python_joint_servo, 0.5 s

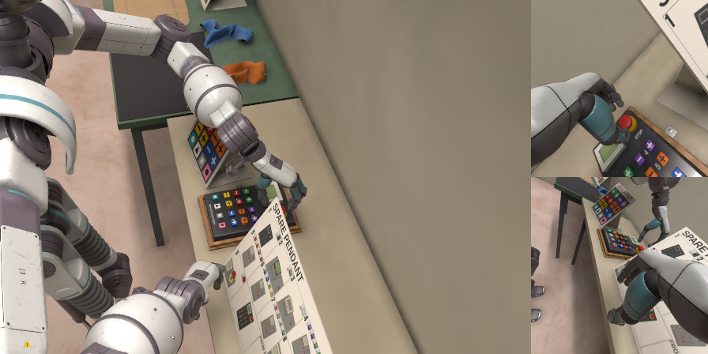R joints 31 90 -73 134 49 -16 3, 310 -293 877, 4 5 -100, 58 81 6, 70, tips 21 13 153, 30 103 155, 6 104 155. L joints 60 33 -82 113 25 -69 61, 567 -44 889, 0 0 -100, -92 38 0, 53, tips 22 -21 153, 33 -94 155, 9 -95 155. Torso joints 568. Base. Camera 275 -1005 2094, 17 65 -74, 97 -24 1
right.servo_j([0.536, 1.569, -1.276, 2.331, 0.856, -0.284, 0.051])
right.gripper.move(0.070)
right.move_thumb(0.021, 0.013, 0.153)
right.move_index(0.030, 0.103, 0.155)
right.move_middle(0.006, 0.104, 0.155)
left.servo_j([1.045, 0.581, -1.432, 1.968, 0.437, -1.212, 1.064])
left.gripper.move(0.053)
left.move_thumb(0.022, -0.021, 0.153)
left.move_index(0.033, -0.094, 0.155)
left.move_middle(0.009, -0.095, 0.155)
torso.move(0.568)
base.move(0.000, 0.000, 0.000)

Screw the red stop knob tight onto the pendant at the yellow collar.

right.servo_j([0.536, 1.568, -1.276, 2.331, 0.857, -0.285, 0.051])
left.servo_j([1.107, 0.600, -1.380, 2.191, 0.504, -1.447, 1.152])
left.gripper.move(0.054)
left.move_index(0.033, -0.094, 0.154)
left.move_middle(0.009, -0.096, 0.155)
